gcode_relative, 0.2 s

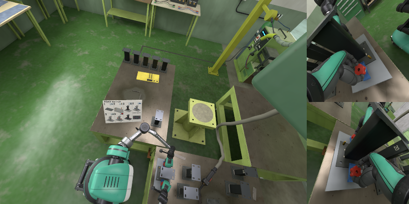R 568 39 65, 0 0 -100, 42 91 0, 16, tips 16 25 124, 15 67 125, 6 44 64, -10 41 57, -21 41 52. L 571 213 65, 0 0 -100, -4 100 0, 17, tips 16 -23 124, 15 -68 125, 7 -44 64, -10 -41 57, -21 -41 52. Base. Camera 278 17 1475, 3 54 -84, 98 16 14

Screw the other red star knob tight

T1 G91 G1 X0.3 Y-0.5 Z0.0 A0.0 B0.0 C-9.4 S0.7
T1 M100 (thumb) -1.1 -0.9 0.2
T1 M100 (middle) 0.0 1.0 -0.5
T2 G91 G1 X0.1 Y-0.3 Z-0.9 A-0.1 B-0.1 C-9.6 S2.0
T2 M100 (thumb) 0.4 -7.8 -3.8
T2 M100 (index) 1.1 7.1 -3.9
T2 M100 (middle) 0.0 0.0 -1.0
T2 M100 (ring) -0.9 -0.7 -1.4
